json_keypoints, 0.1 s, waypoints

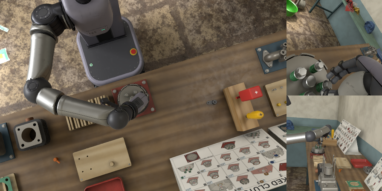R 455 73 115, 0 0 -100, -41 91 0, 18, tips 12 24 105, 20 55 105, 5 55 106, -8 34 55. Base. Camera 548 61 1122, -11 3 -99, 31 95 0
{"arm": {"points": [454.6, 72.7, 235.3, 462.7, 55.3, 115.3, 446.8, 90.3, 115.3], "thumb": [12.3, 23.8, 104.6], "index": [19.8, 54.6, 105.3], "middle": [5.2, 55.1, 105.6], "ring": [-8.2, 34.2, 55.4]}, "base": [0.0, 0.0, 0.000]}

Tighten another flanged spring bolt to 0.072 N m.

{"arm": {"points": [454.5, 72.1, 234.9, 460.3, 59.8, 114.9, 448.9, 84.7, 114.9], "thumb": [12.3, 28.8, 104.6], "index": [19.8, 49.6, 105.3], "middle": [5.2, 50.1, 105.6], "ring": [-8.3, 34.2, 55.5]}, "base": [0.0, -0.5, 0.000]}
